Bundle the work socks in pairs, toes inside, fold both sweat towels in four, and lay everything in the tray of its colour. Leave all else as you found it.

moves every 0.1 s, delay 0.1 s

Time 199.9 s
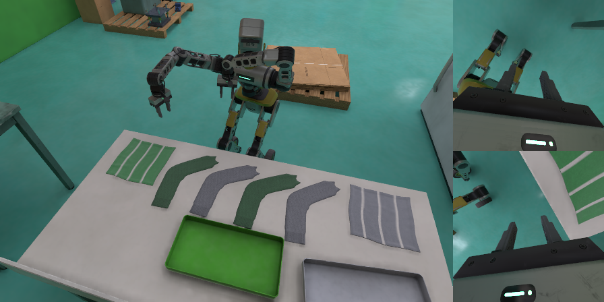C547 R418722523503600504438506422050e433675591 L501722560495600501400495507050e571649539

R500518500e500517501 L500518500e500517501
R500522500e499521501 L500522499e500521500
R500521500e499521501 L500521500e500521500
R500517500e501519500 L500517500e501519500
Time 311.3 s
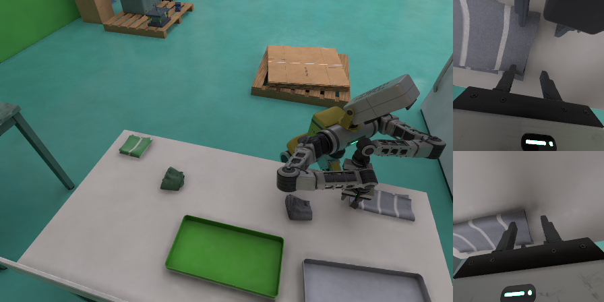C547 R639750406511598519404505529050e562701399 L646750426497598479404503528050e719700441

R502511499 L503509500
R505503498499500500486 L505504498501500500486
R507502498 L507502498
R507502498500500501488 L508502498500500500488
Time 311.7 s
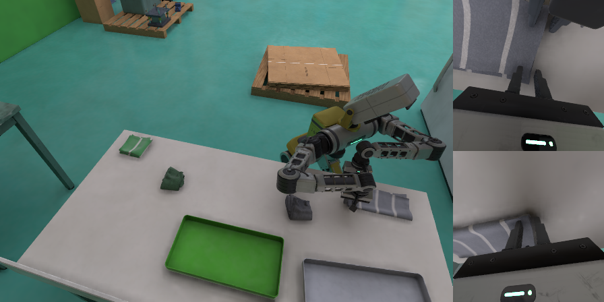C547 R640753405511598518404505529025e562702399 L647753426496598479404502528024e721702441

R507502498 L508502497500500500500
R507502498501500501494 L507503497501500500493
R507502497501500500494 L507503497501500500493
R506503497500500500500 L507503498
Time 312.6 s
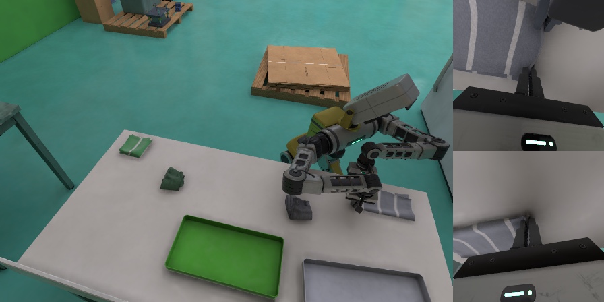C547 R645753404510598519404505528006e567701396 L652753425496598479404502528004e726703442

R514479495 L515479496
R522470493500500501500 L523471493
R528468491 L528468491500500501500
R535471489 L534470489
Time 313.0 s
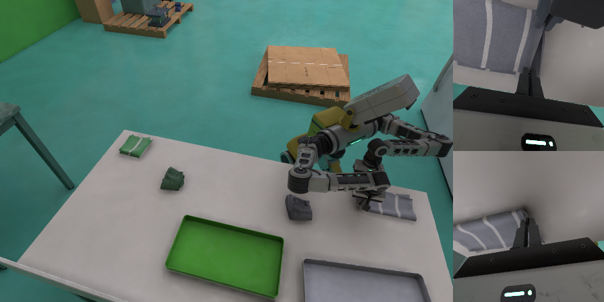C547 R650745402510598519404504528005e573696395 L658745423496598480404502528003e731700445

R539475488 L538475488
R541482487500500501500 L541482487
R543489486 L544489486
R545497485 L545497486501500501500
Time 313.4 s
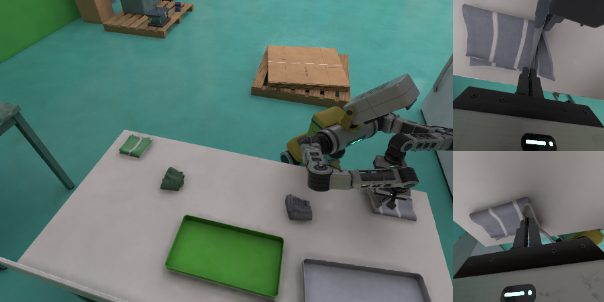C547 R667734397509598519404503528005e591689393 L674734418495598480404501528003e742699453

R545504485500500500500 L545504486
R543512486 L544512486
R541519486500500500500 L541518487
R536526487 L536525489500500500500
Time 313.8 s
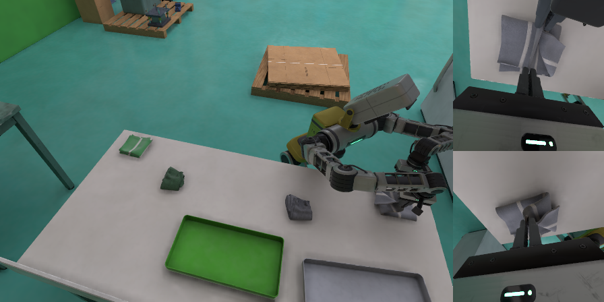C547 R687735392508598520404502528005e612690392 L694735412494598480404499528003e754705461

R531530490 L531529490
R523528492499500500500 L523527493
R515522494499500501520 L516521496500500501521
R507512497 L508511498
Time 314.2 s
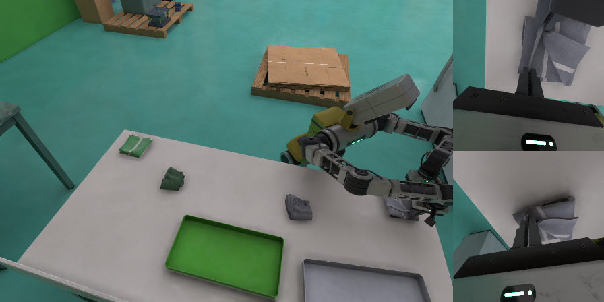C547 R700747387507598520404501528005e626697393 L708747408493598481404499528003e761713467

R503503499500500499530 L502503499500499500529
R500499500 L499499500
R500498500 L500498500
hold
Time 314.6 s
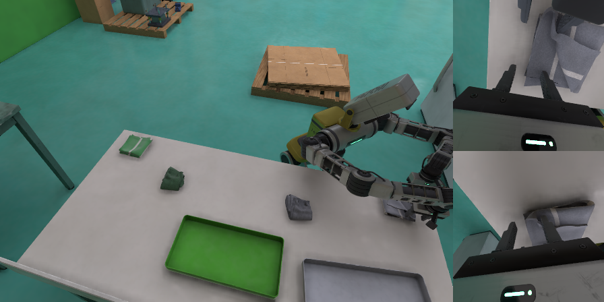C547 R702750387507598520404501528050e629698393 L710750408493598481404498528050e762715469

hold
hold
R494486502 L505483507
R489474505500498500497 L513468516
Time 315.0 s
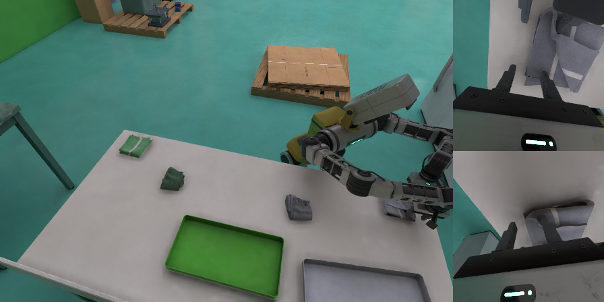C547 R702749387507598520404501528050e629698394 L710749408493598481404498528050e762715469

R487476507498488498500e488486501 L525466530504500498500
R488488508496477497497e487490500 L536474540509500496500
R488495508496470496500 L540480545510501496500e515482538
R488496508496467495500 L541484546510500497500e515483544
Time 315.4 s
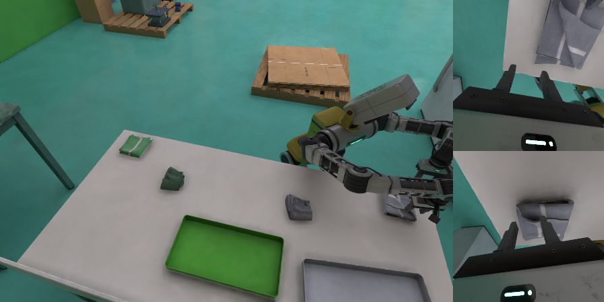C547 R697741389506598518401505510046e623693394 L720736420496599486404500528050e766709478

R488497509496467495500 L537487541509500497500e511487540
R488497510495467496496 L529490533507500498500e507492531
R487498510495467495500 L516494519504500499500e503496517
R486498511496467495500 L506498507502500499500
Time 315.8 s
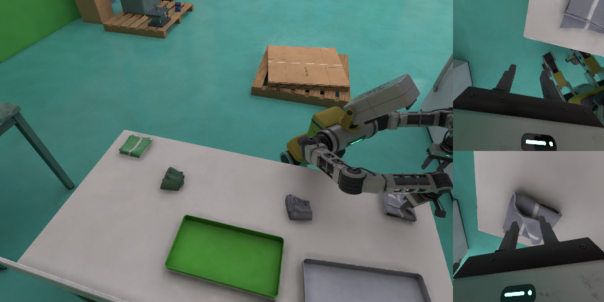C547 R692739393505599514409511461042e618693392 L735730437499600498404500528050e771703495

R484499511496467495500 L501500500
R486499511496469496500
R492499507497481498500
R497500503499494499497
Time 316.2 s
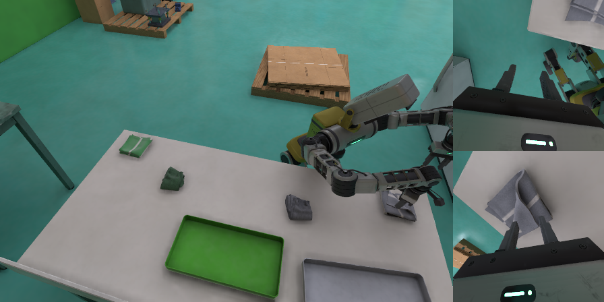C547 R685738398507599510440512421042e610694390 L736730439500600500404500528050e771703496

R500500500500500500497
hold
R500500500
hold
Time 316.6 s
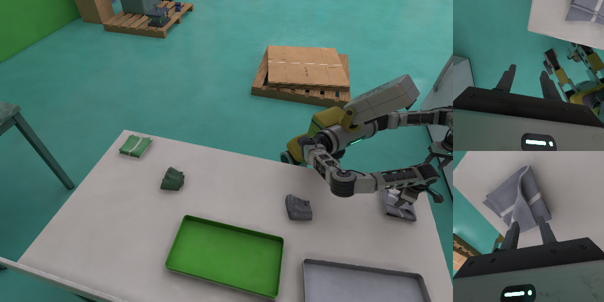C547 R685738398507599510444512418039e610694390 L736730439500600500404500528050e771703496

hold
hold
R502512499500496500500
R503523498500493500500
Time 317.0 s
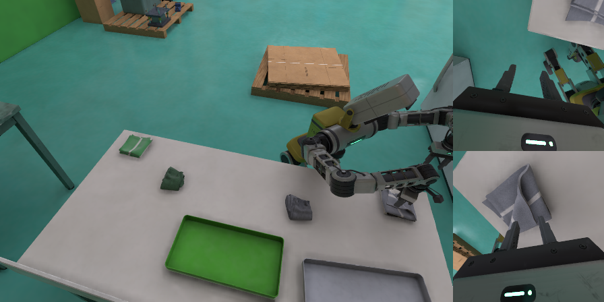C547 R685739398507599510444512418039e610694390 L736730439500600500404500528050e771703496

R502523498500495500500
R500516499
R500509500
hold
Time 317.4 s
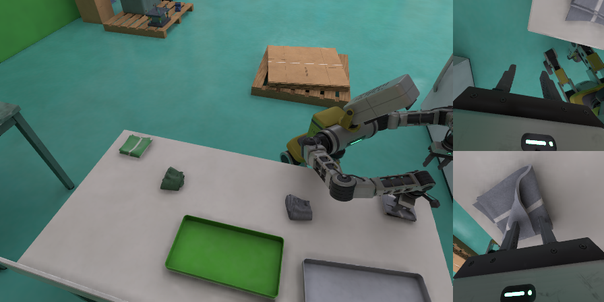C547 R685747398506599510449512415039e610698389 L736730439500600500404500528050e771703496

R500500500500499500497
R500499500500499500509
hold
hold
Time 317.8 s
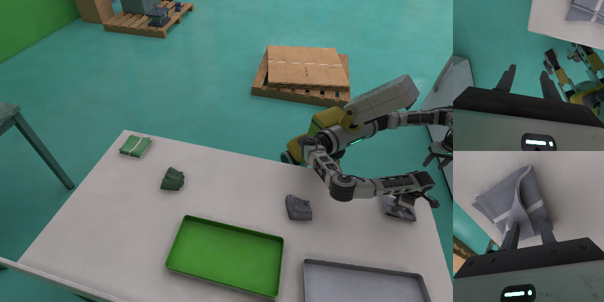C547 R686748398506599510450512414038e610699389 L736730439500600500404500528050e771703496

hold
R500501500
R500502501500500500490
R501502502
R502501503500501500490
R503500505500501500490
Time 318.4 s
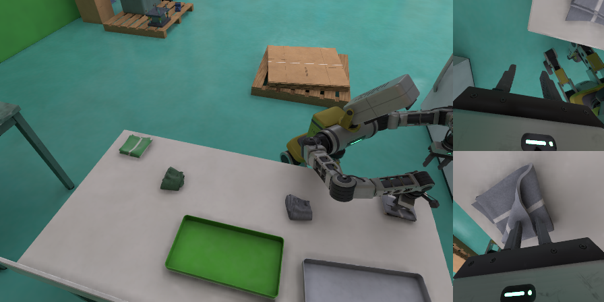C547 R686748398506599510450512414028e611699389 L736730439500600500404500528050e771703496

R503500505500500500490
R503500504500499500491
R503500504500500500492
R503500505
